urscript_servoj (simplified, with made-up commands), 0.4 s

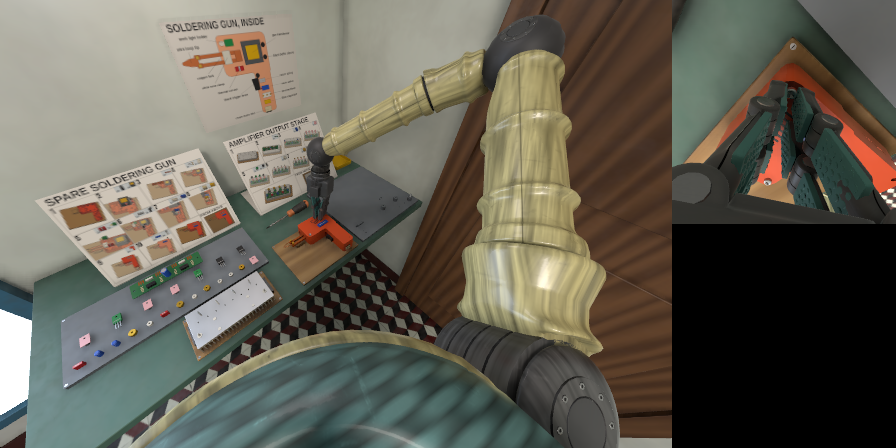R joints 126 42 34 108 -61 -55 -88, 690 -252 872, -9 11 -99, -77 -64 0, 8. Torso joints 606. Base. Head -27 47. Camera 121 -36 1454, 61 -30 -73, -45 -89 0
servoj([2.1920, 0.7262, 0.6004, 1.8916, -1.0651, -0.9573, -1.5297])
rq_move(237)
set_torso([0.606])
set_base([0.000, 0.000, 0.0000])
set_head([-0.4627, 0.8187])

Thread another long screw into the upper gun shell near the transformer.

servoj([2.2875, 0.6304, 0.4387, 1.9263, -1.0088, -0.7313, -0.7021])
rq_move(254)
set_base([0.000, 0.000, 0.0001])
set_head([-0.4603, 0.8179])
